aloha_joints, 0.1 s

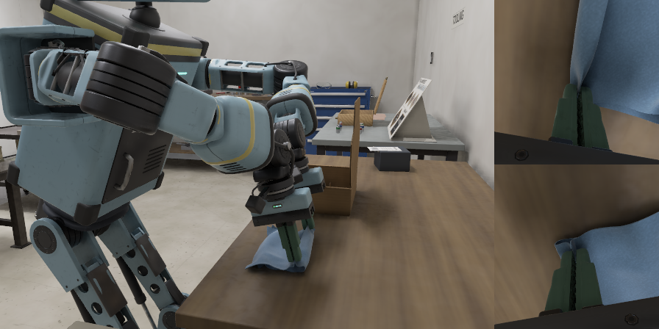R joints 113 38 -114 110 65 -64 -10, 494 -171 32, 25 0 -97, -97 0 -25, 2. L joints 111 9 -111 93 -109 68 1, 493 -8 33, 26 0 -97, -97 0 -26, 2. Torso joints 436. Base. Camera 635 -877 378, -31 92 -23, 95 31 -1
[1.939, 0.153, -1.937, 1.625, -1.911, 1.194, 0.024, 0.02, 1.970, 0.659, -1.990, 1.918, 1.138, -1.114, -0.169, 0.02, 0.436, 0.000, 0.000, 0.000]

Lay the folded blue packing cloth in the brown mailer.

[2.009, 0.169, -1.920, 1.685, -1.849, 1.223, 0.035, 0.03, 2.031, 0.684, -1.966, 1.976, 1.196, -1.164, -0.173, 0.03, 0.434, 0.000, 0.000, 0.000]
